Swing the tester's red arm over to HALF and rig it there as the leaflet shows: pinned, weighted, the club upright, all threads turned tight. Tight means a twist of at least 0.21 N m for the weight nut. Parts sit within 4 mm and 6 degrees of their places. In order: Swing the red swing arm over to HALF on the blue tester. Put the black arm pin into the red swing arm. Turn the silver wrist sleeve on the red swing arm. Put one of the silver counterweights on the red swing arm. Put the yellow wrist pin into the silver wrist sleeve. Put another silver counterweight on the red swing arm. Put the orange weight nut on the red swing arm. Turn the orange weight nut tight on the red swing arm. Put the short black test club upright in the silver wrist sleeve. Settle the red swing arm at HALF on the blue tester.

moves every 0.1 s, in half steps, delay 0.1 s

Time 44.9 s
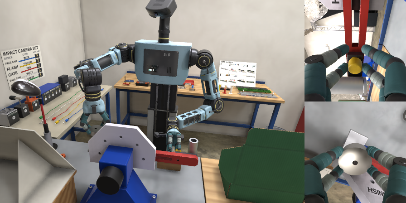C523 R446609427501600500596499530035t519474630i519526630m481527631r481473631e419567498 L530628420494500400500600500019t518518631i519483631m481482631r481518631e597615516

R502512502
R502508502
R502506502
R502508502 Lr500484494
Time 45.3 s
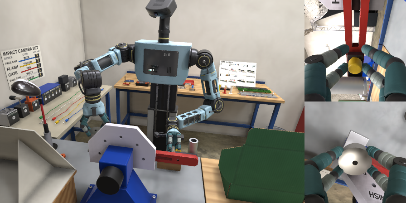C523 R446611427501600500596499529035t519474630i519525630m481527631r481473631e419567498 L530628420494500400500600500019t518518631i519483631m481482631r481518631e597615516

hold
R502508502m501478492r501522493 Lm500515495
Rt500513498i501480494m501477492r501524492
Rt500513497i501479493m501476491
